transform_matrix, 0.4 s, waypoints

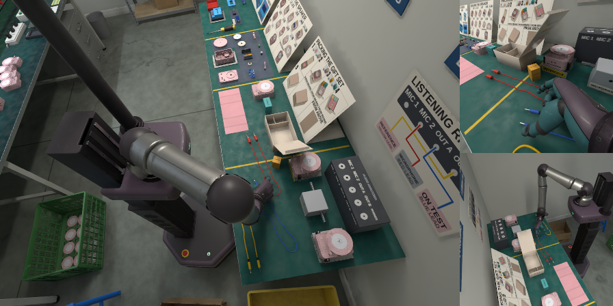R 398 50 37, -31 55 -77, 88 48 0, 57, tips 15 -3 124, 15 94 126, 6 43 74, -10 40 66, -22 39 59. Base. Camera 402 -338 997, -12 49 -87, 99 4 -11
matrix: -0.371 0.877 -0.305 0.398 0.680 0.480 0.554 0.050 0.632 -0.002 -0.775 0.037; gripper: 0.057; thumb: 0.015 -0.003 0.124; index: 0.015 0.094 0.126; middle: 0.006 0.043 0.074; ring: -0.010 0.040 0.066; little: -0.022 0.039 0.059
base: 0.000 0.000 0.000

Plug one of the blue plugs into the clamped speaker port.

matrix: -0.413 0.877 -0.245 0.397 0.749 0.481 0.456 0.052 0.518 0.005 -0.856 0.029; gripper: 0.031; thumb: 0.016 0.015 0.107; index: 0.016 0.076 0.107; ring: -0.010 0.041 0.066; little: -0.021 0.040 0.059
